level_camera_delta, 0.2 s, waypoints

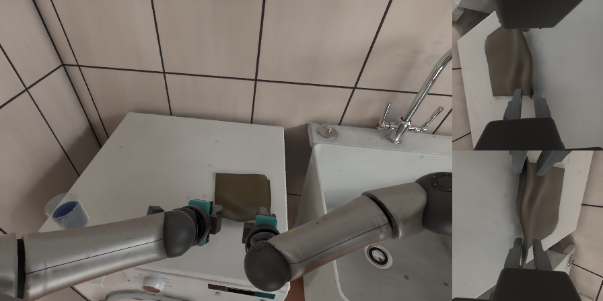R 94 525 323, 12 64 76, 10 -77 63, 17. L -16 522 328, 27 74 62, -11 66 -75, 17. Camera 553, 1 69 73, 100 -1 0

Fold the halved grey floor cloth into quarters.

R500499500500500500500 L500499500
